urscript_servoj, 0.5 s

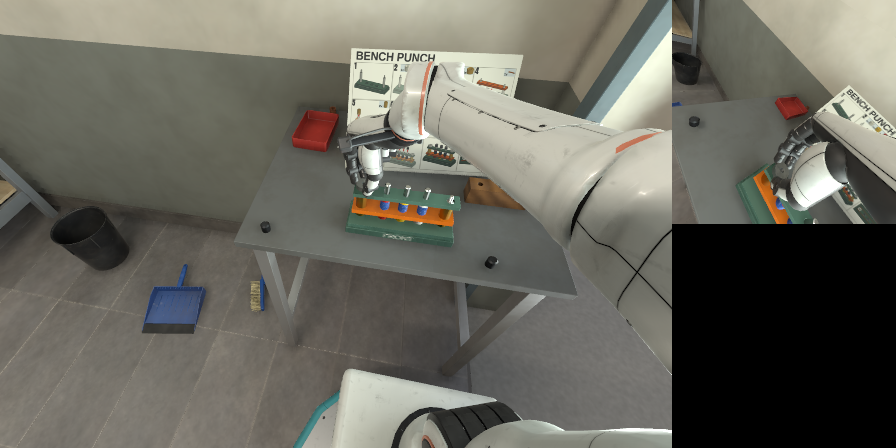R joints -19 -12 120 0 42 -28, 511 208 130, 0 1 -100, 87 49 0, 22, tips 21 45 176, 33 86 177, 8 89 178, -14 61 79, -31 60 72. Torso joints 376. Base. Camera 16 172 597, 62 12 -78, 19 -98 0
servoj([-0.3358, -0.2126, 2.0966, 0.0060, 0.7290, -0.4848])
rq_move(214)
set_thumb([0.021, 0.045, 0.176])
set_index([0.033, 0.086, 0.177])
set_middle([0.008, 0.089, 0.178])
set_ring([-0.014, 0.061, 0.079])
set_little([-0.031, 0.060, 0.072])
set_torso([0.376])
set_base([0.000, 0.000, 0.0000])

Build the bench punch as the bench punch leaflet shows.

servoj([-0.5147, -0.2163, 2.1005, -0.6427, 0.8261, 0.4960])
rq_move(242)
set_thumb([0.023, 0.054, 0.173])
set_index([0.032, 0.081, 0.176])
set_middle([0.008, 0.081, 0.175])
set_little([-0.031, 0.060, 0.073])
set_base([0.000, 0.000, 0.0002])
